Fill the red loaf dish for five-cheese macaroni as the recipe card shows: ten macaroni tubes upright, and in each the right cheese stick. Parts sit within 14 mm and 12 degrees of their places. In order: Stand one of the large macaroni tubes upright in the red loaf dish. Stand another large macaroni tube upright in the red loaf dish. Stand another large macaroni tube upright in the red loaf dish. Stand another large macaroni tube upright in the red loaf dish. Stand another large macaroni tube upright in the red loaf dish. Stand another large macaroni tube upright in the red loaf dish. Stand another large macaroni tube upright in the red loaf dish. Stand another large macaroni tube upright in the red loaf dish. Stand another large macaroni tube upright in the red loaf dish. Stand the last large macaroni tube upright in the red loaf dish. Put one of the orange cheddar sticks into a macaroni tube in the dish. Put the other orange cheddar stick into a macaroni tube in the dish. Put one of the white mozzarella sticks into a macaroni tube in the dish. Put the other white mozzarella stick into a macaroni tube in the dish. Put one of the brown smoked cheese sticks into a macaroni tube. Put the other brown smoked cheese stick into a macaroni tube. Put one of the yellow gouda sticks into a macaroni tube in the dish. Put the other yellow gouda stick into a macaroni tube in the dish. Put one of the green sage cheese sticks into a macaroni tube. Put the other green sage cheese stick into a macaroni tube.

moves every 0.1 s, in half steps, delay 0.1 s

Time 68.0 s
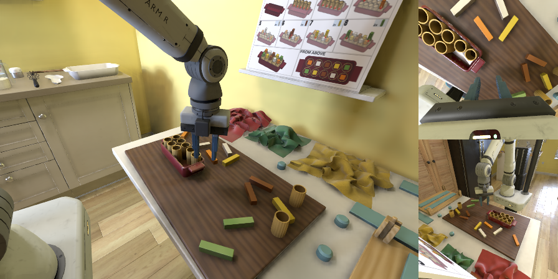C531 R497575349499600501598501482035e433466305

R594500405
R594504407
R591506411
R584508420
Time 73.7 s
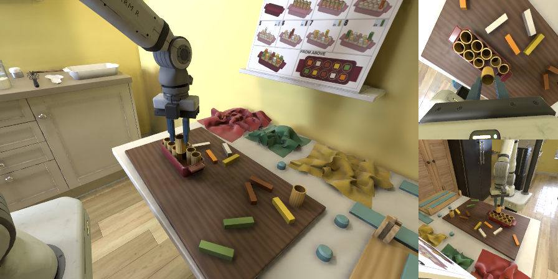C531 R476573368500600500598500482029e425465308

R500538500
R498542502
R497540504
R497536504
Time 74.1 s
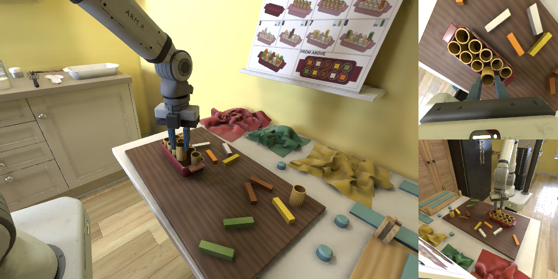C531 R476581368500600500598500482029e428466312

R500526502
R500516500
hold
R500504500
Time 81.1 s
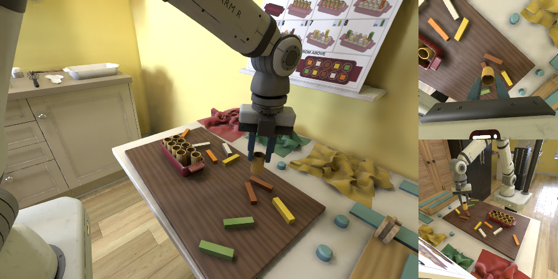C531 R524570344501600500598499482029e448472307

R375494551
R379498549
R390504545
R405506540
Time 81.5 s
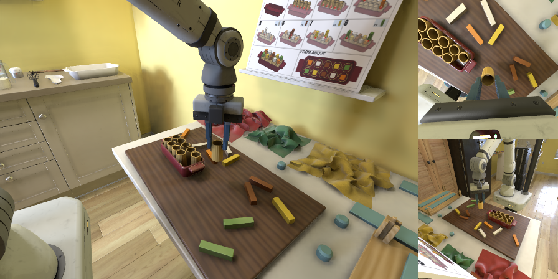C531 R500568354500600500598500482029e432466306

R423510533
R440514526
R463514516
R480514509
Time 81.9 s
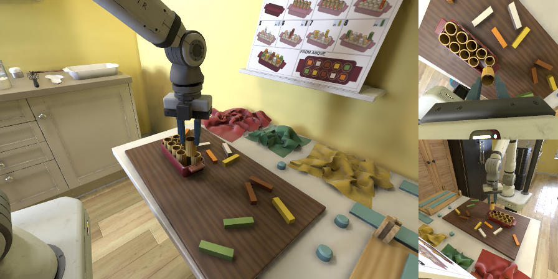C531 R483570361500600500598500482029e425464304

hold
R498504502
hold
hold
hold
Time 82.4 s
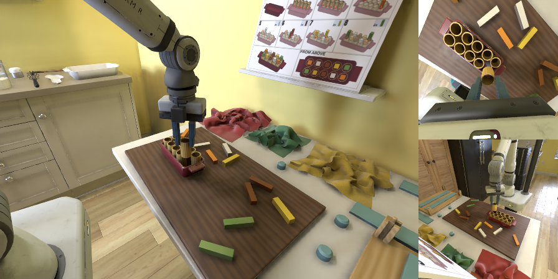C531 R481572362500600500598500482029e425464305

R498504500
R498512500
R498522500500502498500
R500530500
R500538500500500500500
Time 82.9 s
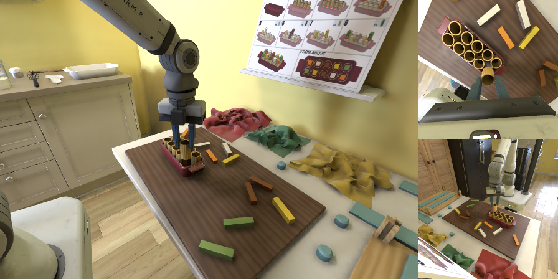C531 R480575362500600500598500481029e426465306

R500542500
R500542500
R500534500
R500524500
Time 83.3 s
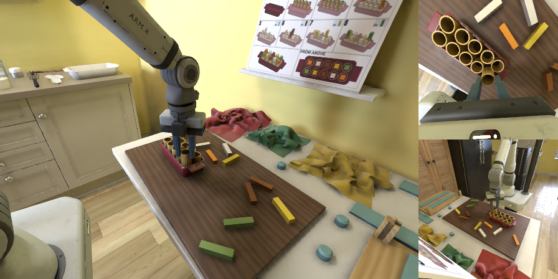C531 R480582362500600500598500481029e429466309

R500516500
R500508500
R500504500
hold
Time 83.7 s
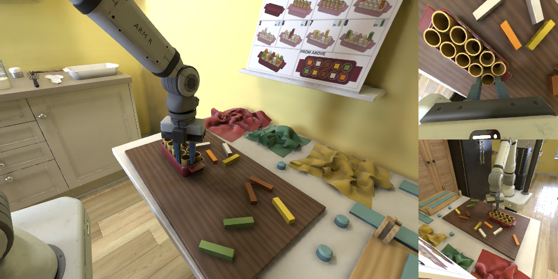C531 R480586362500600500598500481029e431467311

hold
hold
R500500500500500500514
R500500500500500500505
hold
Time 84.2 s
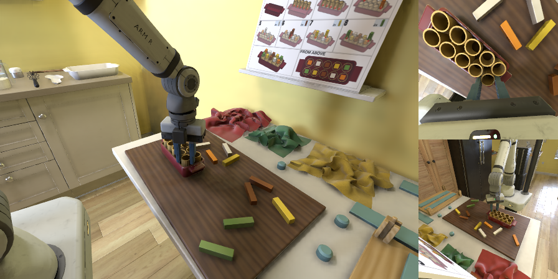C531 R480587362500600500598500481032e431467311

hold
hold
hold
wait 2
R500484500
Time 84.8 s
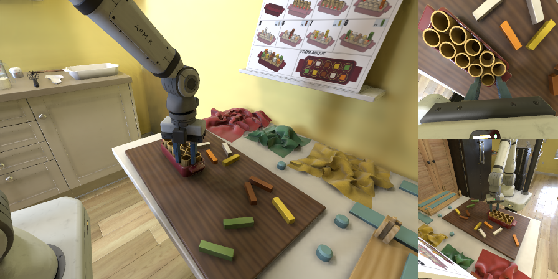C531 R480587362500600500598500481034e431467311

R500468502498498500500
R507458516488494500500
R517462531475486504500
R533474553459478505500
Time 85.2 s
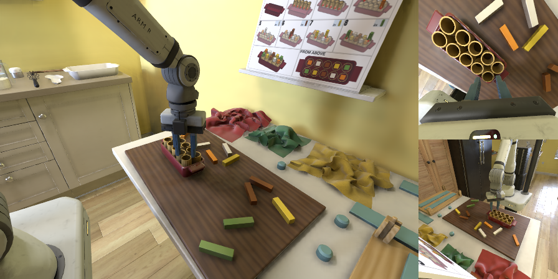C531 R481580363500600495599499484034e429466310

R541484564446470505500
R544498571441466502500
R545508569441466498500
R540518558446470494500
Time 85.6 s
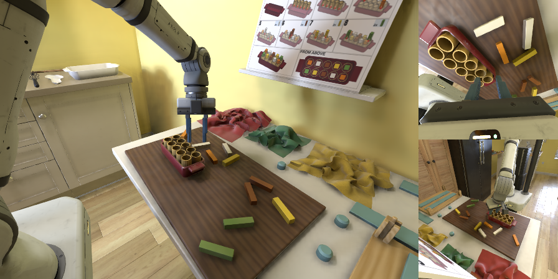C531 R489578376502592460600500505034e439476330

R536526551452474493500
R526536537463478493500
R520540526473484493500
R510532510483490495500
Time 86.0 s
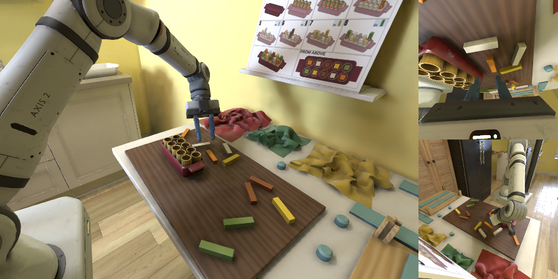C531 R496584386516574434597500524034e446496354

R505522505490494498500
R502510500496496499500
hold
hold
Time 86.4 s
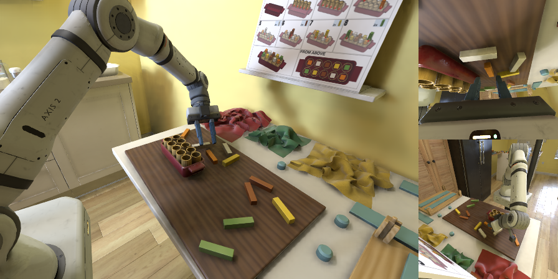C531 R497587387519570432596500526034e446499357

hold
hold
R502514500500500500496
R502530500
R502536500
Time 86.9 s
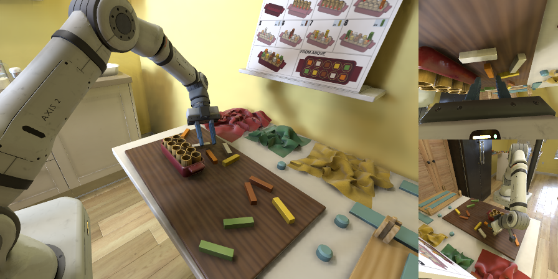C531 R497589387519571432596500527030e447499357

R502532500
R500522500
R500516500
R500508500
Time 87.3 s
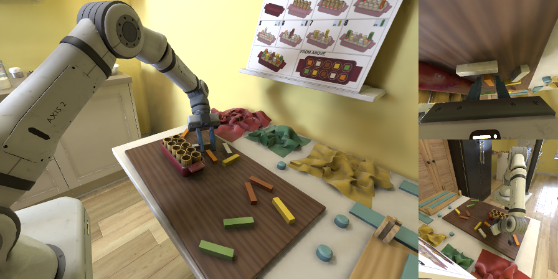C531 R497595387519570432596500527030e448502359

hold
hold
hold
R500498500500500500482
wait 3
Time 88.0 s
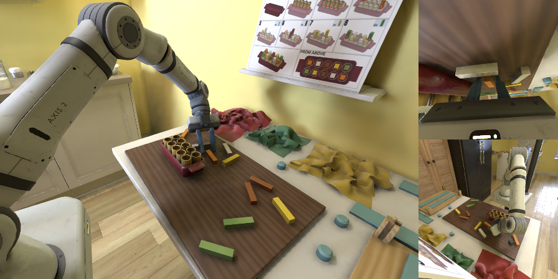C531 R497596387519570432596500527030e448503359

hold
R498500500500500500495
hold
hold
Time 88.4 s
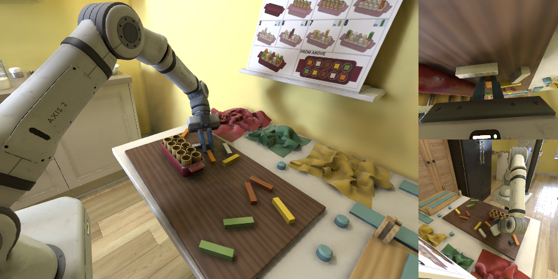C531 R497596387519570432596500527014e448503359

R500500500
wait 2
R500482500502500500500
R500460500508498501500
R498432500527494507500
R494420497548490515500
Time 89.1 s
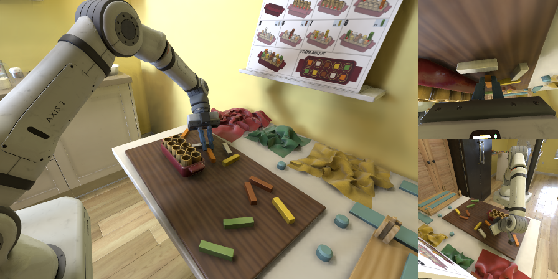C531 R497592387519572433596500527014e447500357

R489416492561486521500
R484426487567484524500
R481436482566484526500
R478442474566486526500
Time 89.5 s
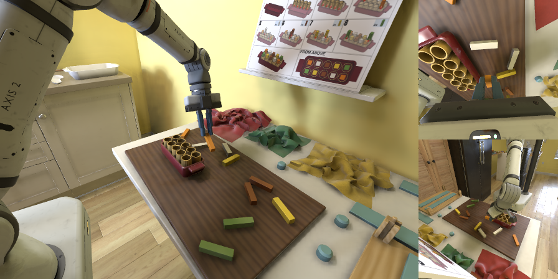C531 R495577386513593467593500536014e441480336

R473448467566486530500
R471454460563486532500
R469460456563484534500
R466468451561484533500
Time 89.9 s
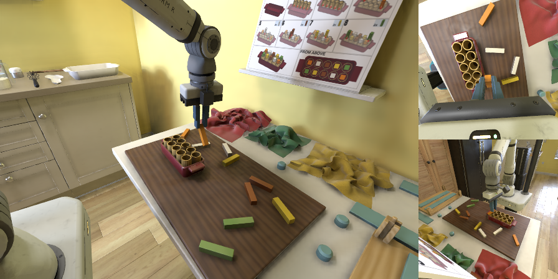C531 R490566379494599512589500545014e434468313

R467476447556486530500
R469484448548488529500
R474494455538490525500
R478504462529492519500
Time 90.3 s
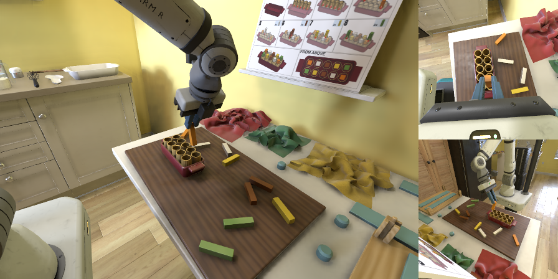C531 R483561368469581550584500554014e431465300

R487512473520494514500
R492512486513496508500
R497508495
hold
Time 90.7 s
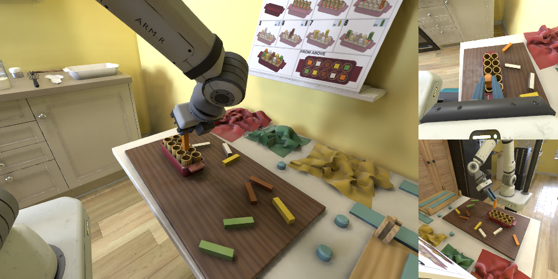C531 R481562363461571558583499556014e434466299

hold
hold
hold
R500512498500500502500
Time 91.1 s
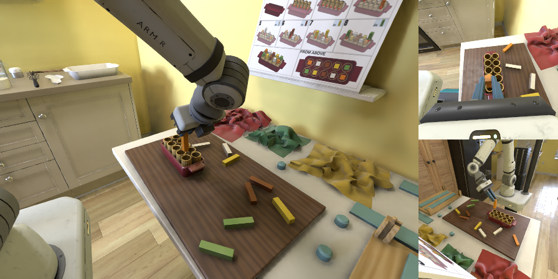C531 R480563363460571558582500557014e434466299

R503524496
R503530496
R500528498
R500528500498500500500
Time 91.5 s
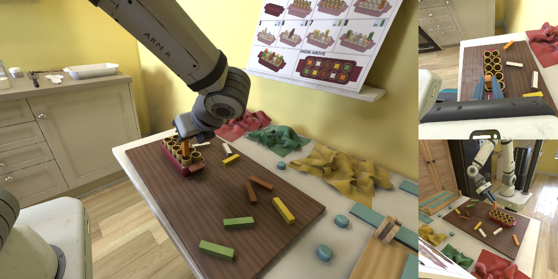C531 R481568362460570558582500557014e438467301

R500532500
R500538500
R500540500
R500540500
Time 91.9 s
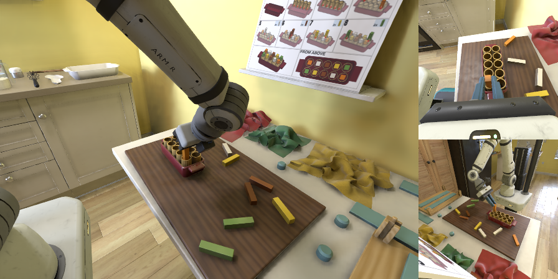C531 R481574362459571558582501557014e441468302

R500534500
R500524500
R500514500
R500508500
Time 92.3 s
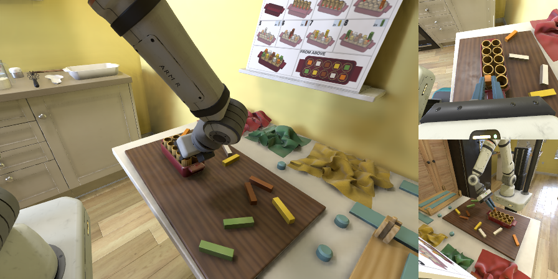C531 R481581363459571558582501557014e446470304

hold
R500502498
hold
hold
